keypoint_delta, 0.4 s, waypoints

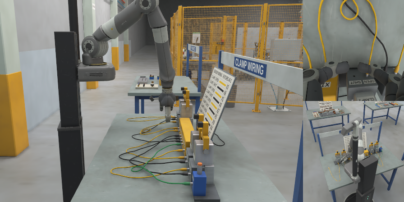R 96 478 1598, 3 99 16, -1 -16 99, 17, tips 0 -21 158, 30 125 157, 0 19 160, -30 125 157. Base. Camera 1409, 0 22 97, 100 0 0

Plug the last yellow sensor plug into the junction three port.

R517498662495499472500506481t500500500i500500500m500500500r500500500 B500500500
